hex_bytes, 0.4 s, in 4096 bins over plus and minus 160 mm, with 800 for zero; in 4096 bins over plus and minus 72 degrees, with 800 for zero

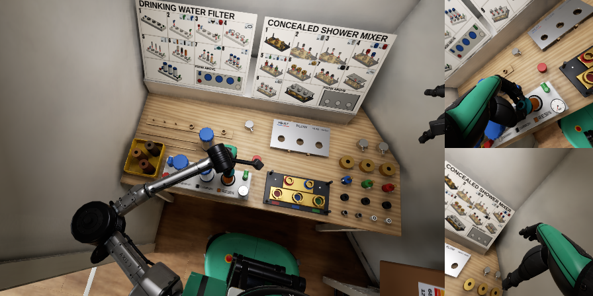R 483 558 267, 6 98 20, 25 -21 95, 96, tips 15 -12 123, 21 106 124, 4 106 125, -13 107 122, -28 104 102. L 13 860 213, -3 94 -35, -18 -35 -92, 15, tips 15 -31 124, 24 -61 125, 6 -62 124, -10 -43 57, -22 -42 52. Base. Camera 1023, -1 95 32, 100 1 0

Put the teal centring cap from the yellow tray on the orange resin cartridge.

8008008008008008000008008008008008008008008008008008008008008008007FC81882C8A6801806FEF800800800800800800800800800800800800800800800800800800
